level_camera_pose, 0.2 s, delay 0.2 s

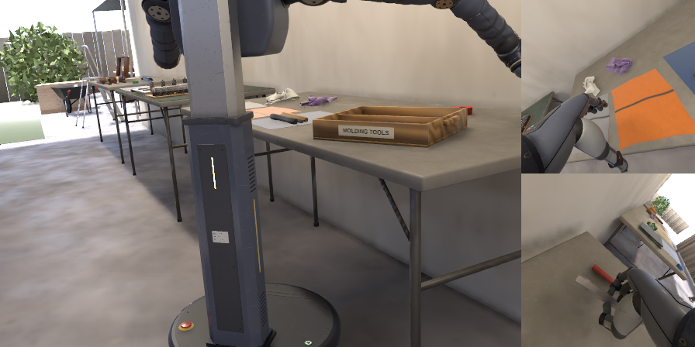R 776 245 1412, 2 100 1, 53 0 -85, 4, tips 18 33 106, 18 59 107, 6 45 63, -10 42 56, -22 42 51. L -187 63 2141, 0 100 0, -77 0 -64, 96, tips 15 12 123, 21 -106 124, 4 -106 125, -13 -107 122, -28 -104 102. Base. Camera 1086, -2 25 97, 100 8 0
R694561603502600501553500415004t500500500i500500500m500500500r500500500l500500500 L453516785500600500423500436096t500500500i500500500m500500500r500500500l500500500 B500500500

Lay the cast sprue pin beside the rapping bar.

R687557612500600500561500421000t500504497i501495497
